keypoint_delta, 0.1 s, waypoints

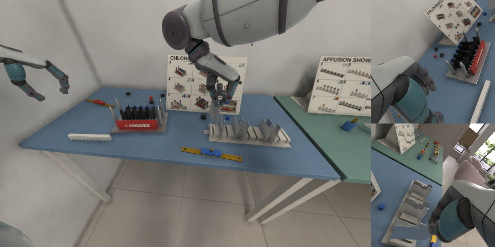R 123 234 394, 6 100 -1, 96 -6 -26, 0, tips 19 51 152, 25 65 154, 9 54 79. L -506 214 432, 0 100 0, -60 0 -80, 50, tips 22 -23 153, 30 -93 154, 6 -93 154. Camera 420, 0 65 76, 100 0 0

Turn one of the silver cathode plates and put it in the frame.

R484459504499500499500500504t507529486i506470485m500502499 L501500500496500495500500503t500500500i500501500m500500500
